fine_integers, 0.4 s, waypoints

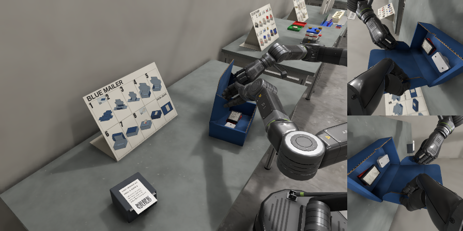R 539 -101 967, 69 -6 -72, 9 100 0, 0, tips 17 35 123, 22 49 125, 5 50 124, -12 59 121, -27 53 109. L 536 98 967, 69 8 -72, -11 99 0, 0, tips 15 -34 124, 20 -47 124, 4 -49 124, -12 -53 120, -27 -54 109. Base. Camera 344 977 1550, 37 -71 -60, -89 -46 1
53947,-10101,96746,1103,23728,-388,0,1665,3547,12343,2172,4878,12475,453,4991,12389,-1244,5874,12058,-2720,5263,10922,53563,9770,96738,-1369,23712,495,0,1468,-3371,12390,1958,-4658,12429,377,-4850,12384,-1227,-5255,12031,-2728,-5449,10905,0,0,0

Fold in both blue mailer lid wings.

53854,-9924,96546,1073,23720,-382,0,1661,4809,11857,2052,4159,12169,453,4958,12374,-1246,5944,12090,-2709,5354,10924,53563,9770,96538,-1343,23712,514,0,1600,-4939,11881,2003,-3745,12030,378,-4836,12378,-1229,-5260,12029,-2692,-5408,10906,-30,-56,2
